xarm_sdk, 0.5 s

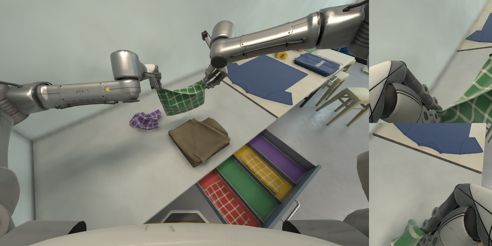R 699 -107 1147, 2 48 -88, 46 -79 -42, 0, tips 17 42 135, 26 54 136, 6 54 135, -12 51 131. L 654 122 1155, 17 -12 -98, -98 9 -18, 0, tips 17 -44 135, 25 -54 136, 7 -52 135, -11 -51 132. Base. Head 0 52. Camera 133 0 1551, 62 0 -79, 0 -100 0
right.set_servo_cartesian([698.6, -106.7, 1146.9, -154.5, -13.7, 23.8])
right.set_gripper_position(0)
right.move_thumb(17.1, 41.9, 134.7)
right.move_index(26.4, 54.2, 135.8)
right.move_middle(6.1, 54.4, 135.5)
right.move_ring(-11.5, 51.1, 130.9)
left.set_servo_cartesian([654.1, 121.8, 1155.0, -169.8, -5.9, -96.1])
left.set_gripper_position(0)
left.move_thumb(17.3, -43.6, 134.9)
left.move_index(24.9, -53.8, 135.6)
left.move_middle(6.5, -51.6, 135.5)
left.move_ring(-11.2, -51.3, 131.6)
base.move(0.0, 0.0, 0.0)
head.move(-0.1, 51.6)

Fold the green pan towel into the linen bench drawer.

right.set_servo_cartesian([698.9, -106.4, 1146.9, -154.6, -13.6, 23.9])
right.move_thumb(19.1, 62.2, 126.7)
right.move_index(21.5, 41.4, 130.5)
right.move_middle(5.8, 49.5, 131.9)
right.move_ring(-11.5, 51.9, 131.8)
left.move_thumb(19.0, -63.0, 127.5)
left.move_index(21.8, -41.6, 130.6)
left.move_middle(5.9, -45.7, 132.5)
base.move(0.0, 0.1, 0.0)
